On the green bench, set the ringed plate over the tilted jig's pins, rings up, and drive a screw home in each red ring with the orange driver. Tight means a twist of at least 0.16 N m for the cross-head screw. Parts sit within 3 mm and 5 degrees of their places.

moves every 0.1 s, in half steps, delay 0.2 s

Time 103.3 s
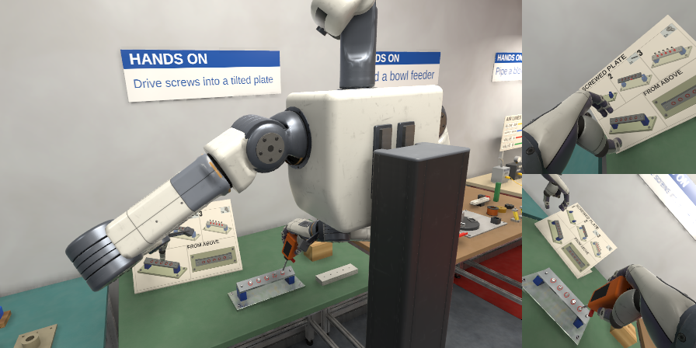C515 R514621474481588543441454566035t515522624i522573626m504573626r487566622l472568609e619601455 L401625484484591539533542416050t515486624i523421626m506421625r490460566l479461559e423563368

R502496500
R502492498
R502492496
hold
R500496498
hold
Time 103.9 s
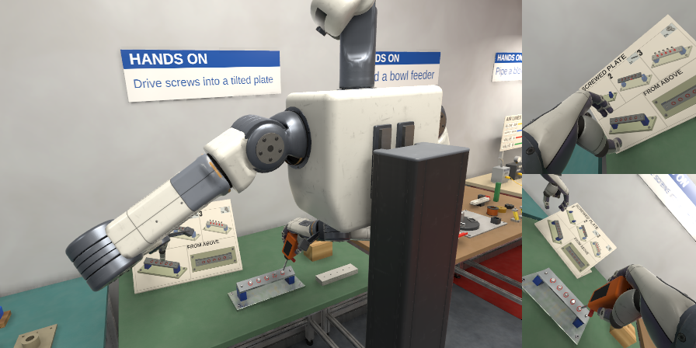C515 R514620474481588543441454566035t515522624i522573626m504573626r487566622l472568609e620601455 L401625484484591539533542415050t515486624i523421626m506421625r490460566l479461559e423563368

hold
hold
hold
R500496498
R500496498500502500500e496502504
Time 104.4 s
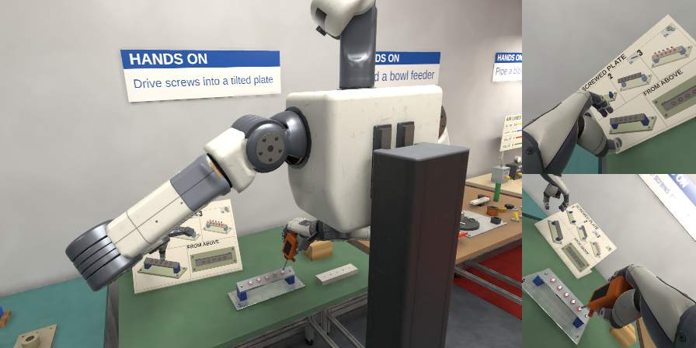C515 R514620474481588543441454566035t515522624i522573626m504573626r487566622l472568609e619601455 L401625484484591539533542415050t515486624i523421626m506421625r490460566l479461559e423563368

R500498498
R500502502
R498506502
R498506504
hold
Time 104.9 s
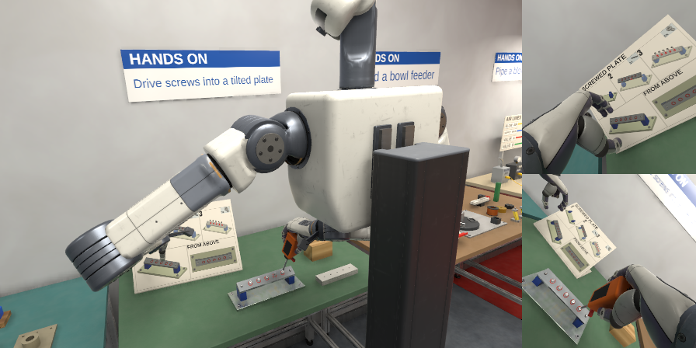C515 R514620474481588543442454567035t516522624i522573626m504573626r487566622l472568609e619601456 L401625484484591539533542415050t515486624i523421626m506421625r490460566l479461559e423563368

R500500500
hold
hold
R500502500
R498506504
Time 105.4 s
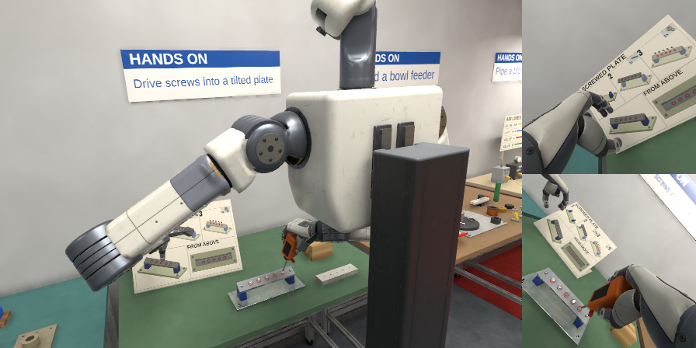C515 R514621474481588543441454567035t515522624i522573626m504573626r487566622l472568609e619601456 L401625484484591539533542415050t515486624i523421626m506421625r490460566l479461559e423563368

R499510506
R499512506
R499514508
R497514510
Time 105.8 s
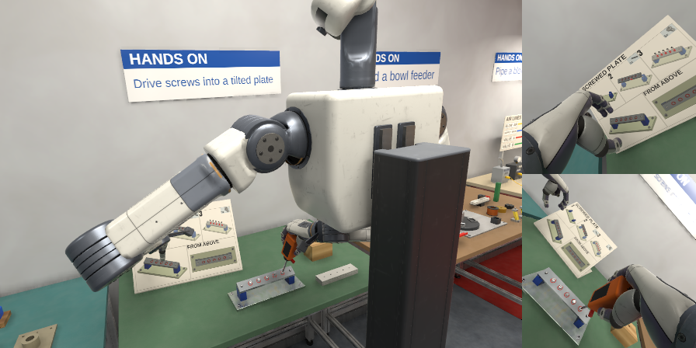C515 R514622474481588543442454567035t515523624i522573625m504573626r487566622l472568609e619601456 L401624484484591539533542416050t515486624i523421626m506421625r490460566l479461559e423563368

hold
R497516510
hold
R499516510500502500500
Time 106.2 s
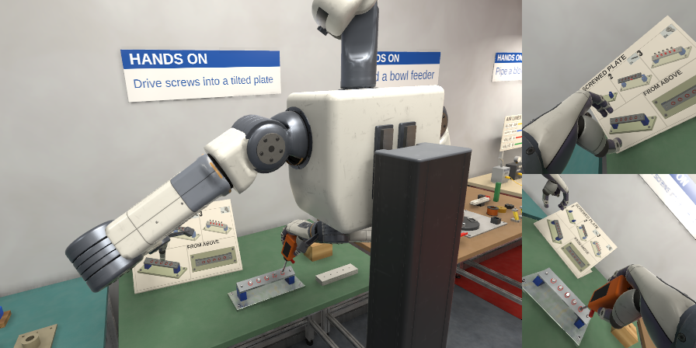C515 R514622474480588544442454567035t515523624i522573625m504573626r487566622l472568609e619601456 L401624484484590540533543416050t515486624i523421626m506421625r490460566l479461559e423563368

hold
R499516512
Ri498472491m500483494r501499499
hold
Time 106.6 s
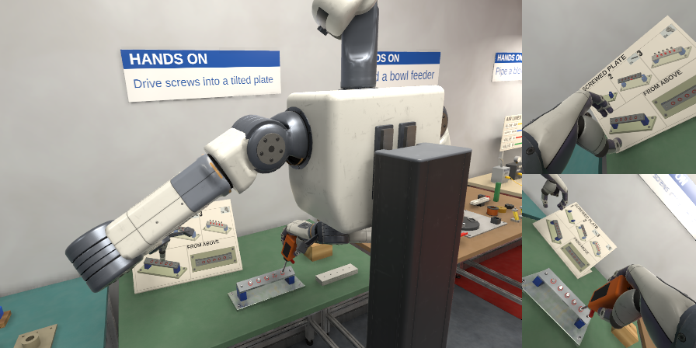C515 R514622474480588544442453567035t515523624i522573625m504573626r487566622l472568609e619601455 L401624484484590540533543416050t515486624i523421626m506421625r490460566l479461559e423563368

R499516512
hold
R497516512
R497516512500502498500
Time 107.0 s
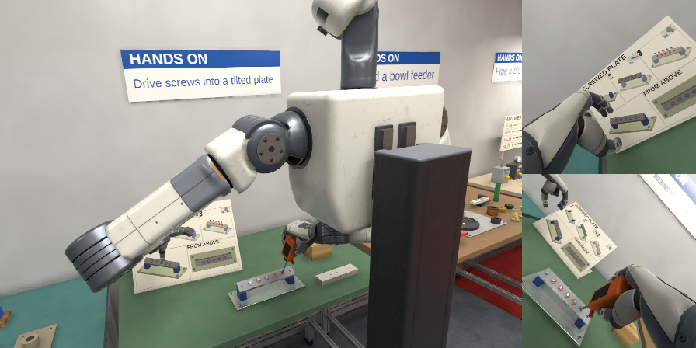C515 R514623474480588544442454567035t515523624i520573625m504573625r488565621l472568609e619601456 L401624484484590540533543416050t515486624i523421626m506421625r490460566l479461559e423563368

hold
hold
R499516512
hold
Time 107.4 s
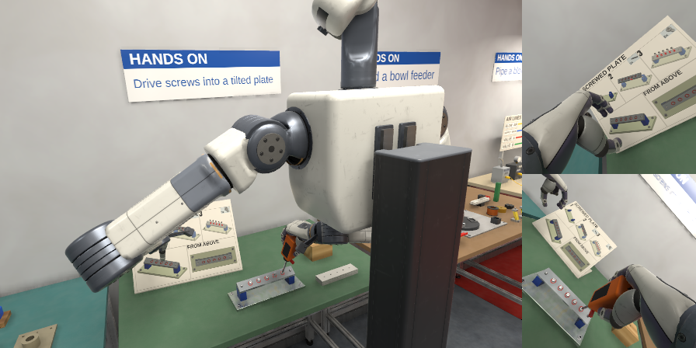C515 R513623475481588543443454568035t515523624i520573625m504573625r488565621l472568609e618601455 L401624484484590540533543416050t515486624i523421626m506421625r490460566l479461559e423563368

R499516512500502500500
hold
hold
R499518512
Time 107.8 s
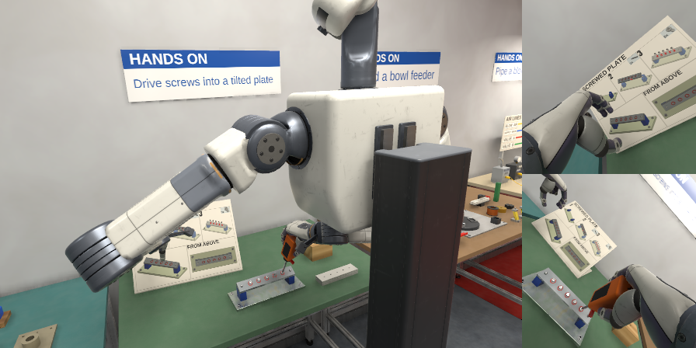C515 R513623475480588543443454568035t515523624i520573625m504573625r488565621l472568609e618601455 L401624484484590540533543416050t515486624i523421626m506421625r490460566l479461559e423563368

hold
Rt505543481i500474492m501485496r499500500
hold
R500500504498500500500t521544481i499479493m499482494r500497500
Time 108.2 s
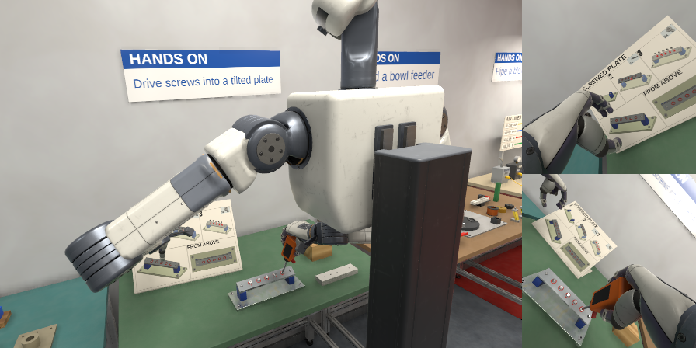C515 R513623475480588543443453568035t503523623i521569625m505575626r488567622l472568609e618601455 L401624484484590540533543416050t515486624i523421626m506421625r490460566l479461559e423563368

R500500504498502500500t522544481m498481494
hold
Rt523545480
Rt524545480
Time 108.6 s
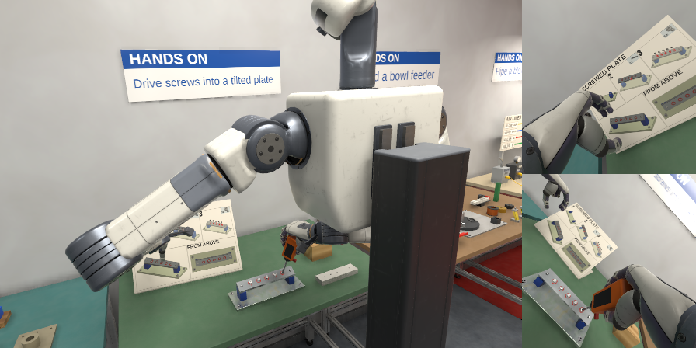C515 R513623475479588543442454567035t503523623i522569625m505575626r487567622l472568609e619601456 L401625484484591539533542415050t515486624i523421626m506421625r490460566l479461559e423563368

R500502502500500498500t525545479
R500500504501490494500
R502500502503482492500t526546479
R502500502505478490500
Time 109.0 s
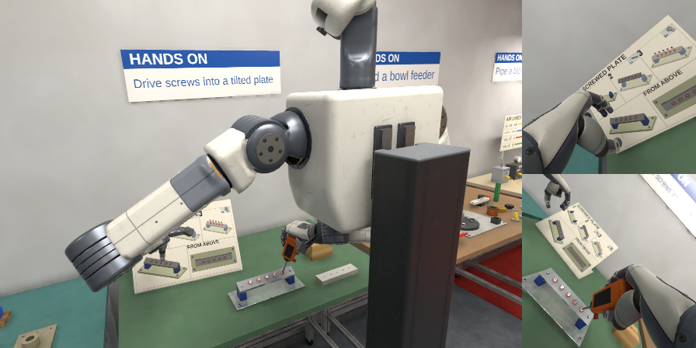C515 R513623475480588543440454565035t504522623i522569625m505575626r487566622l472568609e619601456 L401624484484591539533542416050t515486624i523421626m506421625r490460566l479461559e423563368

R502500502505478490500
R502498500505476490500t520545479i498476492r500500499
R500498500503480492500
R500498500502490496500t517545479m500484495r500501500
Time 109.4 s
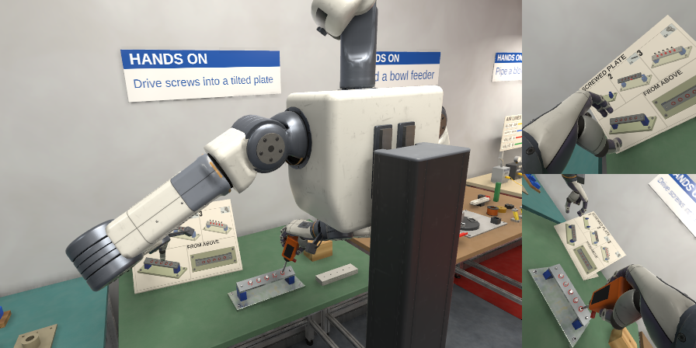C515 R514623475480588543426458552036t512522624i522572625m504574626r487565622l472568609e622598462 L401625484484591539533542415050t515486624i523421626m506421625r490460566l479461559e423563368

hold
hold
R500498500502494498500
R500498500503486494500
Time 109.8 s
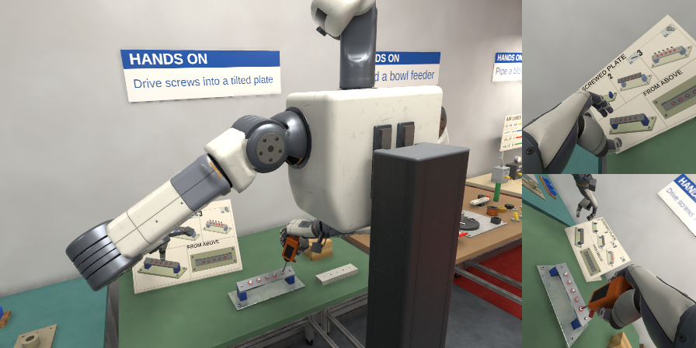C515 R514623475480588543420460545036t516522624i521572625m504573626r487565621l472568609e624597466 L401625484484591539533542415050t515486624i523421626m506421625r490460566l479461559e423563368

R500498502505482492500e505486532
R500498500503484494500
R502496500503488494500t509545479
R502494498502492496500t507544480i500474492
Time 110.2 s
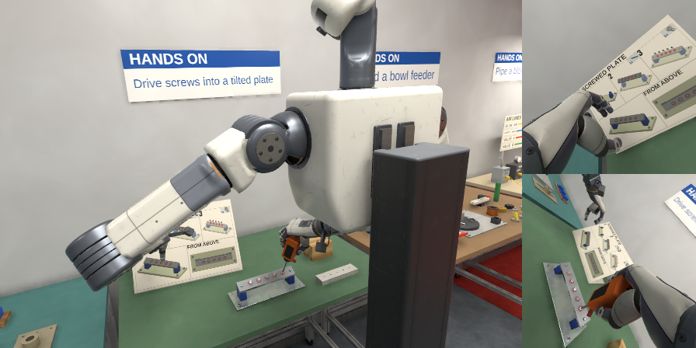C515 R514623475480588543414463535035t521522624i520572625m504572625r487565621l472568609e625595470 L401625484484591539533542415050t515486624i523421626m506421625r490460566l479461559e423563368

R502492496500494498500
R501490494500496500500t504543480i500472491
R502492496500498500500
Rt501543481
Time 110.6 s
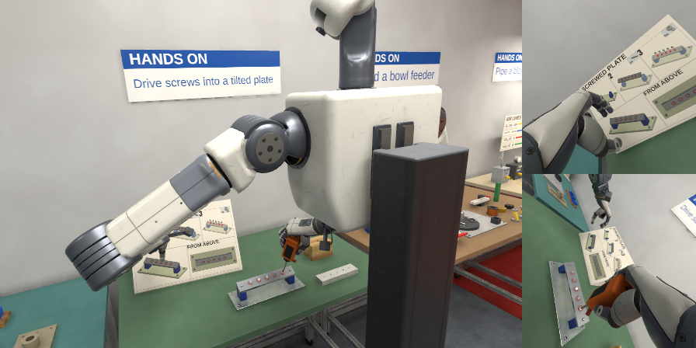C515 R514622475480588543411465529034t524523624i521573626m504572625r487565621l472568609e625593474 L401625484484591539533542415050t515486624i523421626m506421625r490460566l479461559e423563368

R502496498
hold
Rt500543481
hold
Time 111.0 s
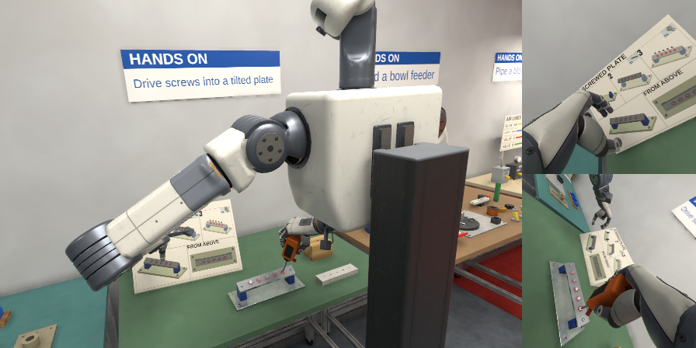C515 R514622475480588543410466528035t523523624i521573626m504572625r487565621l472568609e625593474 L401625484484591539533542415050t515486624i523421626m506421625r490460566l479461559e423563368

R502498498500498500500t499543481
R500500500502496498500
R500502502502492496500
R500502502502490496500t499543481
